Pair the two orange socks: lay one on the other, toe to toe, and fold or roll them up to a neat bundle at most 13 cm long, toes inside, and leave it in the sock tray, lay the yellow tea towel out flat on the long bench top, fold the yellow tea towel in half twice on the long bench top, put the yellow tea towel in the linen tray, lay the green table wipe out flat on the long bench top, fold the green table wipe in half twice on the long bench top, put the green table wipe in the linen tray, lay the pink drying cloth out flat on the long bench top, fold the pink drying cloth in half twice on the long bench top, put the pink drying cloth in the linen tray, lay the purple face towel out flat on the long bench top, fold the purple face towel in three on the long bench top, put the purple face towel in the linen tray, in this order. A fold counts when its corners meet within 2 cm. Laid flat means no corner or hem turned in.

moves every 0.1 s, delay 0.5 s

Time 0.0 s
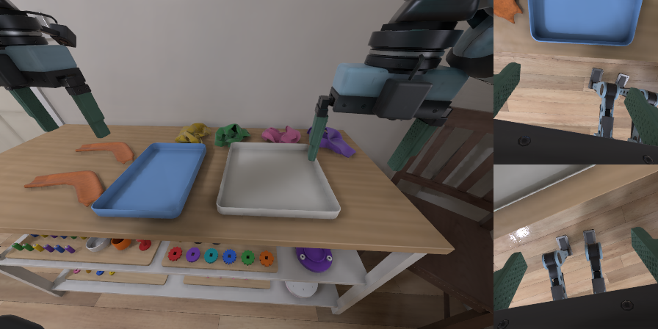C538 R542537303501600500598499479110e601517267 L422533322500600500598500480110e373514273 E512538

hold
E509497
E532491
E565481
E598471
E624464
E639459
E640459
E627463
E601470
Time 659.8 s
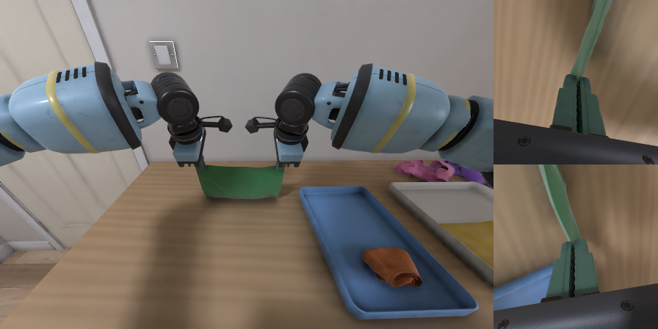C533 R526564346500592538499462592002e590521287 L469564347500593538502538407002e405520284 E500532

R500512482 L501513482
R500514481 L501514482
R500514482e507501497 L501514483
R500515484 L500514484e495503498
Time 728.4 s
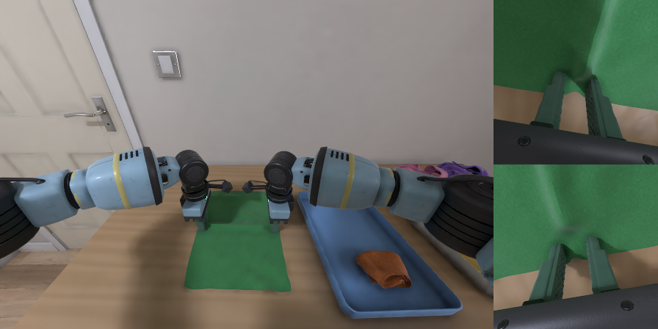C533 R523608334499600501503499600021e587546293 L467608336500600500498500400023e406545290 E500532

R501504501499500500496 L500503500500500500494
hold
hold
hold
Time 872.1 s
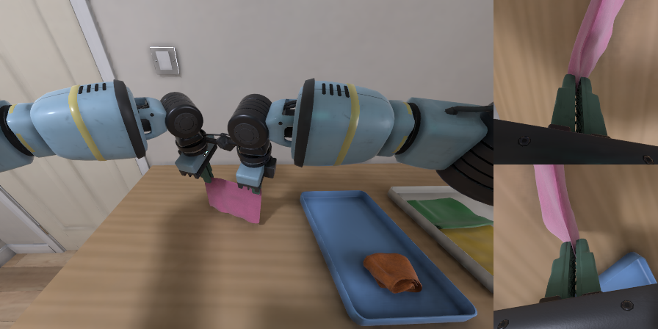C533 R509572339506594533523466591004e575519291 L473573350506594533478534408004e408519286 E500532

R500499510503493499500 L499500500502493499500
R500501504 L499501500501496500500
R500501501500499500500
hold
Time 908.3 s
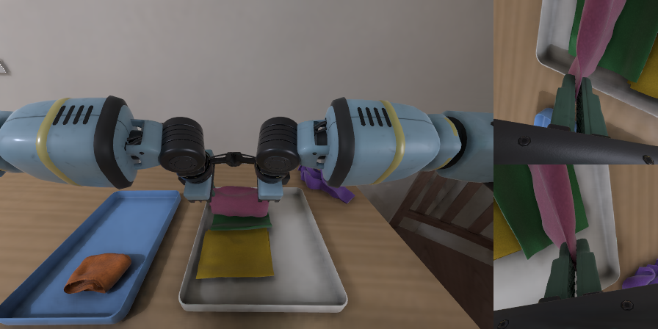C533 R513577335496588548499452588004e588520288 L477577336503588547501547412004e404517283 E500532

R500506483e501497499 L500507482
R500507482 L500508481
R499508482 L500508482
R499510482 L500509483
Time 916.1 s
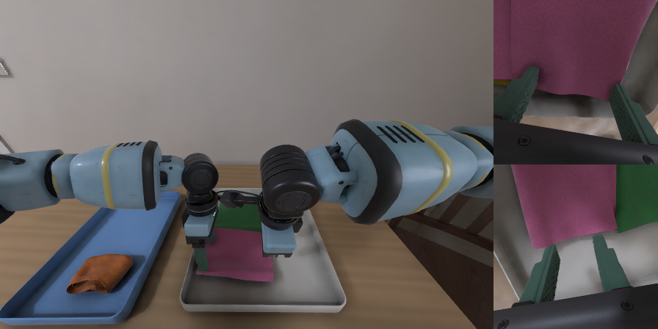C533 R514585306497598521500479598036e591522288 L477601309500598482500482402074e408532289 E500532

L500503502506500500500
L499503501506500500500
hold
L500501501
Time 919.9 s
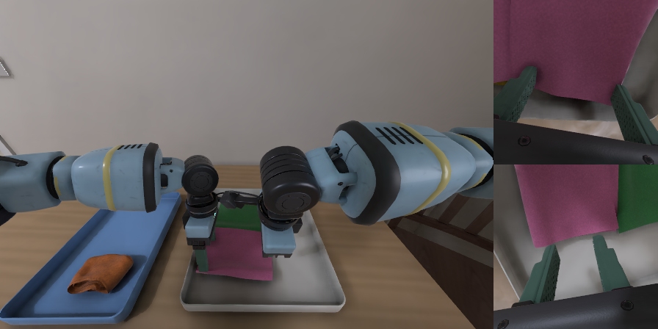C533 R514585306497598521500479598036e591522288 L477601309500598480500480402084e408532289 E500532

L500505500503500500492
L500504501501500500500
L499503501500500500496
L500503502
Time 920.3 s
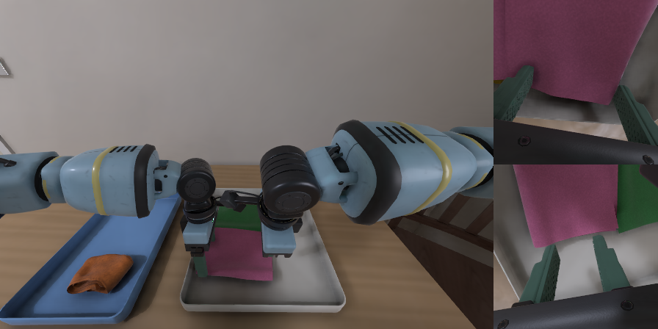C533 R514585306497598521500479598036e591522288 L477603309500600491500491400079e406531288 E500532

L500503502500500500496
L500503502501500500500
L500504502501500500496
L500504503
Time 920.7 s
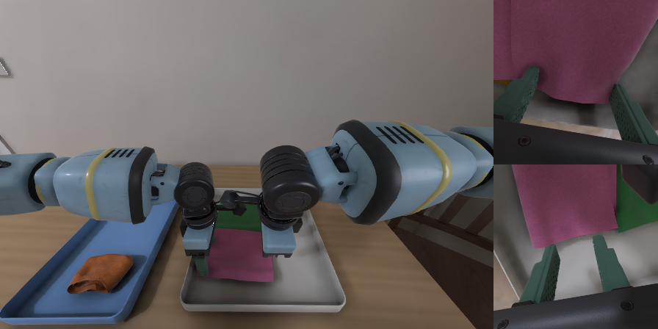C533 R514585306497598521500479598036e591522288 L477603309500600494500494400071e406531288 E500532

L500503502501500501500
hold
L499503501
hold
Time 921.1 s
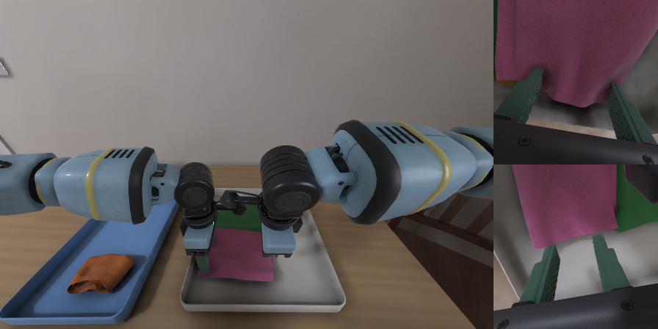C533 R514585306497598521500479598036e591522288 L477603310500600496500496400063e406531288 E500532

hold
L500503500499500500500
L500503500500500500500
L500504500504500500500e499496499
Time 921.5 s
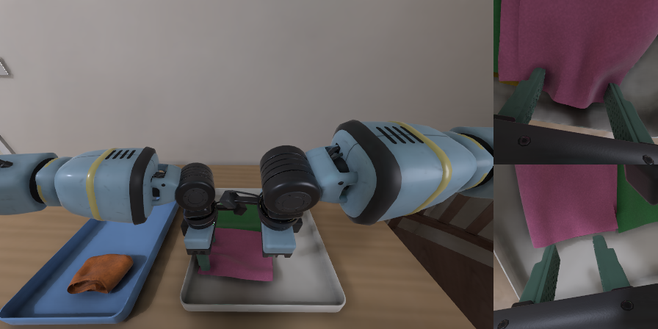C533 R514585306497598521500479598036e591522288 L477604311499600497500497400063e406531288 E500532

L500504500508500500504
L500504501507501500500
L500504502503502500506
L500504502501502500500
L500505502500503500504
L500505503
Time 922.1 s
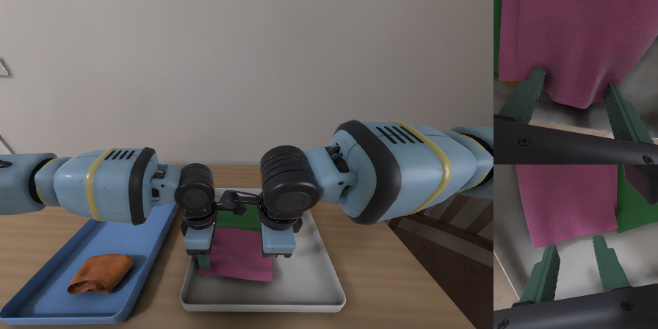C533 R514585306497598521500479598036e591523288 L477604311500600501500501400063e405530288 E500532

L500504503500502500504
L500504503501502500500
L500504502501502501504
L500504503501502501500
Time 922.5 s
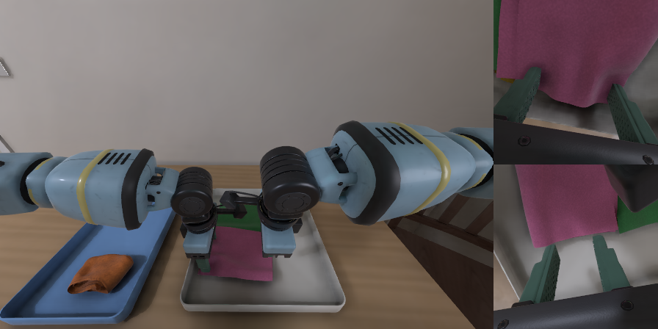C533 R514585306497598521500479598036e591523288 L477604312500600505498505400075e405530288 E500532

L501505502500502500500
L500504502
hold
hold
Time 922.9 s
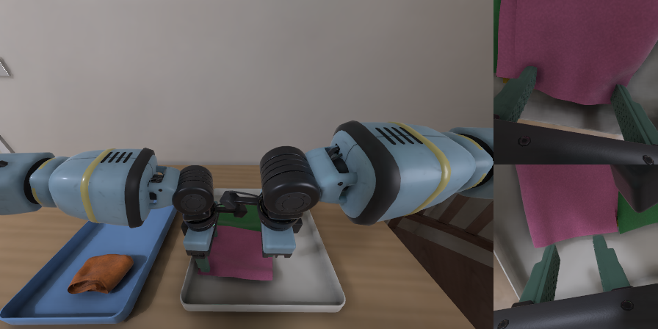C533 R514585306497598521500479598036e591523288 L477604313500600505495505400082e406530288 E500532

hold
hold
R500501503497500501500 L499499501
R500502506494501502500 L499493501501500500490
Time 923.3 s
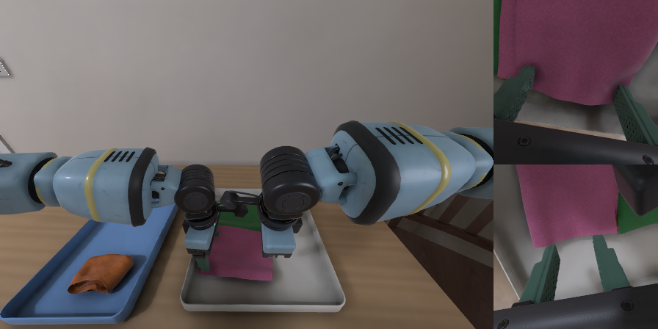C533 R514585306497598521500479598036e591523288 L478604313500600504493504400083e406530288 E500532

R498504511491502503500 L499489504500500500490
R495506514489503503500 L499488508498500500490
R492509515489504503500 L498490513498500500488
R489509515491505503500 L496494515498500501477
R488510514491505503500 L495497515e504497501
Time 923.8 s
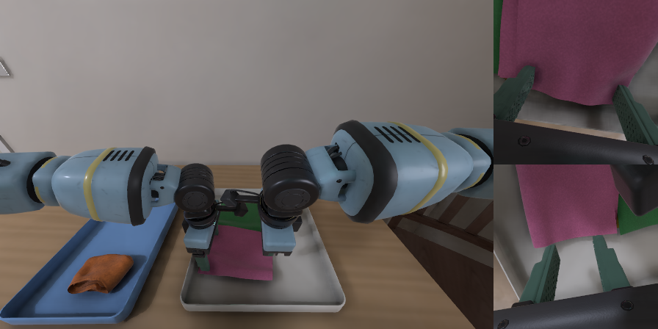C533 R514586307495598517501483599036e591524288 L477603313500600504493504400082e406530288 E500532

R489510514490505503500 L495499514498500500487
R490511514489505504500 L495501513498500500500
R490511514489505503500 L495504512498500500495
R491509510491504502500 L496504509498500500500
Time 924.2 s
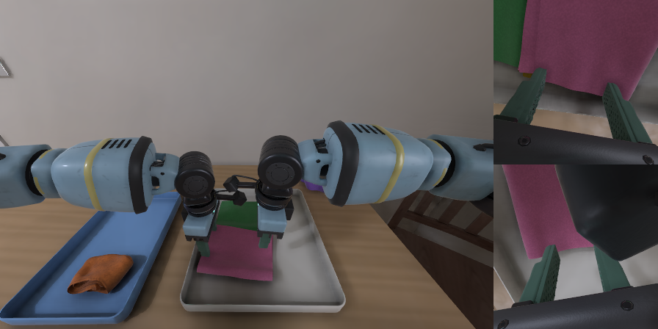C533 R510589314491600502507498600036e588529290 L476598318500600501493501400049e407529288 E500532

R493506506495502502500 L497503506
R496503503498501501500 L499502503
hold
R500500500
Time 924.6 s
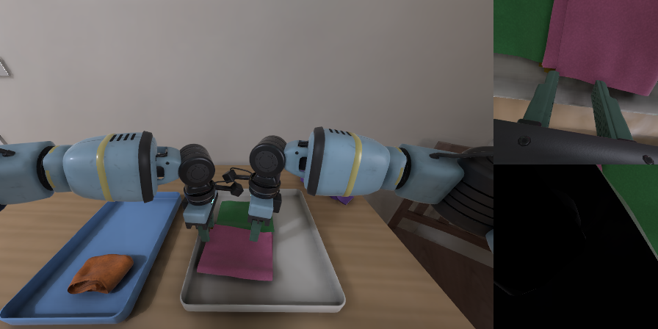C533 R505594320486598485515517597036e581536293 L474599324500600498493498400031e408530288 E500532

hold
hold
hold
R498505497502500498516 L500503501500501500500
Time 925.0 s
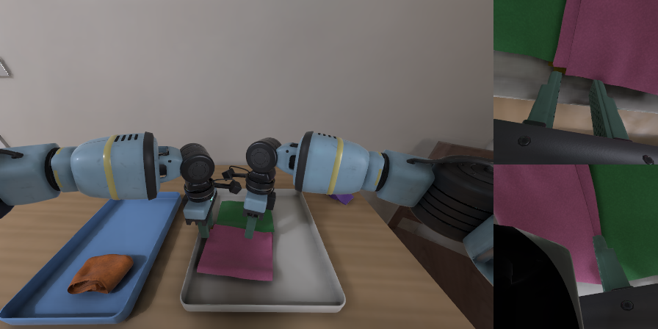C533 R504595321485597482516521597036e578539294 L473600325500600497493497400031e408531289 E500532

R496510494503499496532 L500507501
R496511492503499497500e496497501 L500509501
R498511492502500498518 L500507501e502502501
R499509494e501502500 L501505500
R499507497 L501503500501500500500e500499500
R500509498500500500500
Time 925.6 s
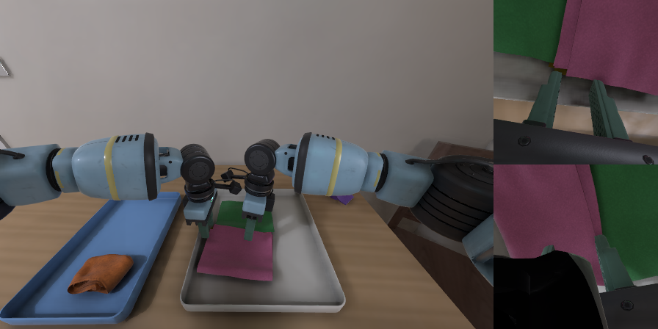C533 R503597320487598484516518597054e577539294 L473601326500600497492497400031e408532289 E500532

R500503500 L500498501501500500500
hold
R500503500
L500501500
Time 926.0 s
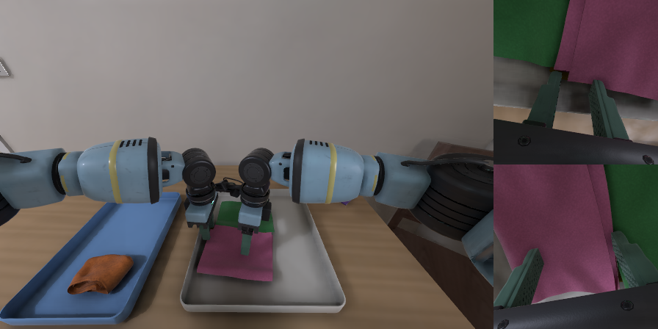C533 R502600317489598486516516597072e577538294 L473603325499600497492497400031e409532289 E500532

R500502500
hold
L500500500501500500496
L501501500503500500500
L502501499504500499496
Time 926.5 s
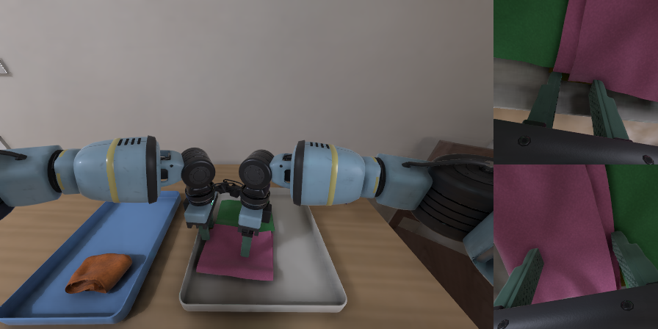C533 R502600317489599487516515598072e578538294 L474602325499600498492498400031e409531289 E500532

L501501498503500499500
L500500498503500500495
L500500498
L500500497501500500494
L499501497
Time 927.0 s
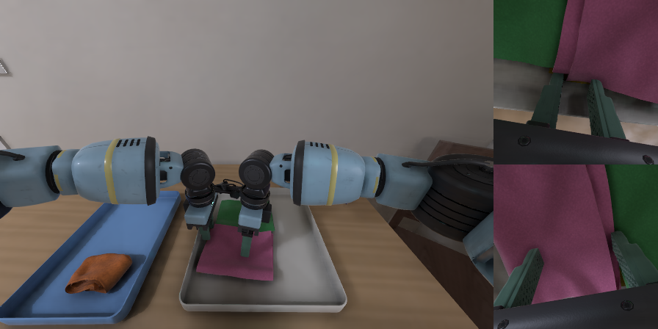C533 R502600317489599487516515598072e578538294 L474602325500600502492502400022e408530289 E500532

L499501498501500500497
L500501498
L500500497501500500495
L500501497
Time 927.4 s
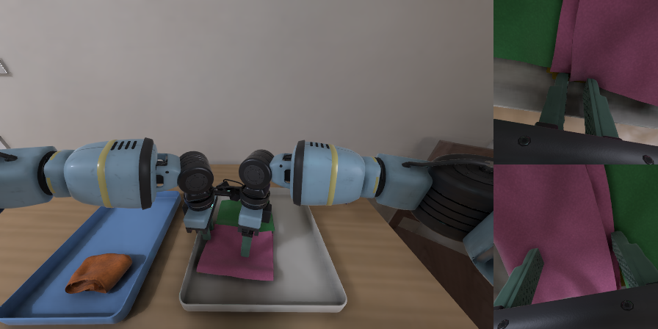C533 R502600317489599487516515598072e578538294 L474602324500600505492505400012e407530288 E500532

L500501497
hold
hold
hold
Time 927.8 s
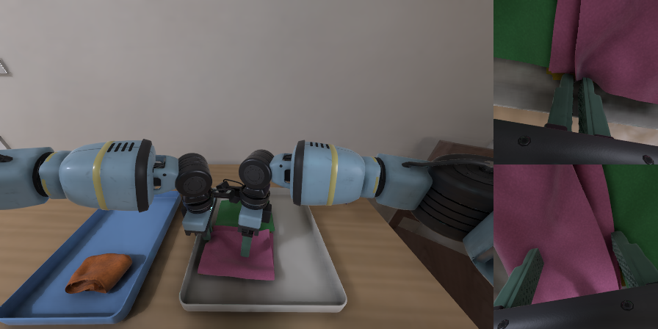C533 R502600317489599487516515598072e578538294 L474602323500600506492506401002e406530288 E500532

hold
L500499501
L501496501
L502495502
L502495504
L502496506
L502497506
